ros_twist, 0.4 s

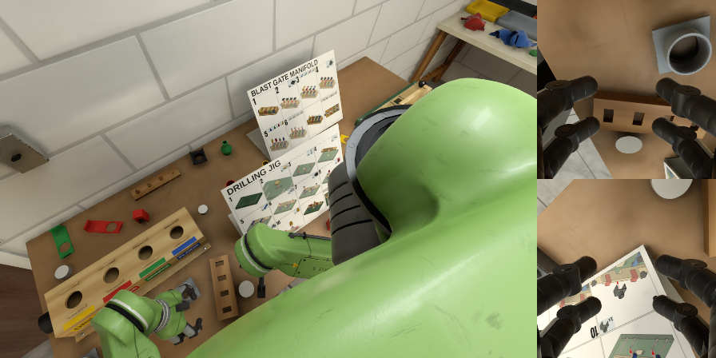R 203 -115 130, 12 -9 -99, 60 80 0, 44, tips 19 -30 146, 18 30 147, -18 30 146, -18 -30 146. L 218 120 104, -4 -15 -99, 96 -28 0, 44, tips 18 30 146, 18 -30 146, -18 -30 146, -18 30 147. Base. Camera 82 -39 815, 40 -31 -86, -61 -79 0

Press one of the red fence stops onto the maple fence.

right_twist: {linear: {x: 0.000, y: 0.001, z: 0.000}, angular: {x: 0.00, y: 0.00, z: 0.00}}
right_gripper: {position: 0.043}
right_thumb: {thumb_x: 0.000, thumb_y: 0.000, thumb_z: 0.000}
right_index: {index_x: 0.000, index_y: 0.000, index_z: 0.000}
right_middle: {middle_x: 0.000, middle_y: 0.000, middle_z: 0.000}
right_ring: {ring_x: 0.000, ring_y: 0.000, ring_z: 0.000}
left_twist: {linear: {x: 0.000, y: 0.001, z: 0.000}, angular: {x: 0.00, y: 0.00, z: 0.00}}
left_gripper: {position: 0.044}
left_thumb: {thumb_x: 0.000, thumb_y: 0.000, thumb_z: 0.000}
left_index: {index_x: 0.000, index_y: 0.000, index_z: 0.000}
left_middle: {middle_x: 0.000, middle_y: 0.000, middle_z: 0.000}
left_ring: {ring_x: 0.000, ring_y: 0.000, ring_z: 0.000}
cmd_vel: {linear: {x: 0.010, y: 0.056}, angular: {z: 0.000}}
